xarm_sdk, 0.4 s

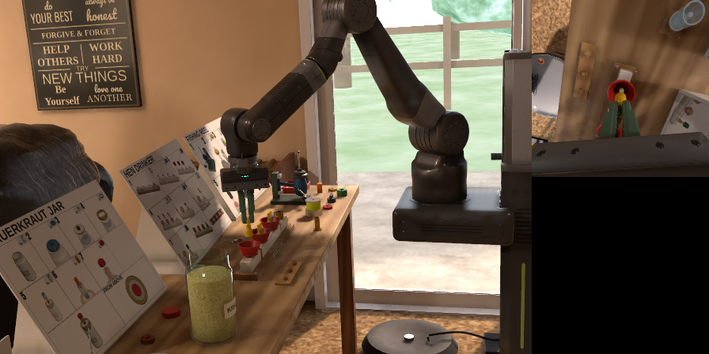R 468 390 940, 0 0 -100, 90 43 0, 6. Base. Camera -114 1857 1409, 33 -92 -23, -94 -32 -7
arm.set_servo_cartesian([468.0, 389.9, 940.3, -179.9, -0.1, 115.3])
arm.set_gripper_position(46)
base.move(0.0, 0.0, 0.0)

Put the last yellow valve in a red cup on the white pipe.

arm.set_servo_cartesian([470.4, 393.1, 927.1, -179.8, 0.2, 116.2])
arm.set_gripper_position(1)
